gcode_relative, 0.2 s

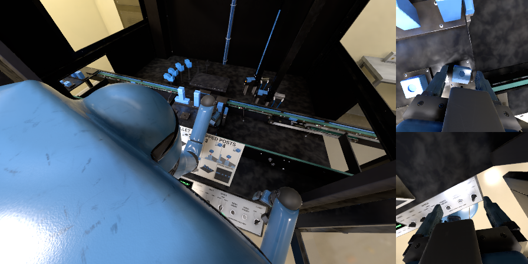R 407 -67 113, 8 3 -100, 26 -97 0, 94. L 537 452 188, 34 5 -94, 15 -99 0, 64. Base. Head 51 53. Camera 77 57 854, 38 47 -80, 77 -63 0

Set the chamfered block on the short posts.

T2 G91 G1 X0.2 Y0.2 Z0.0 A-0.1 B0.1 C0.0 S24.1
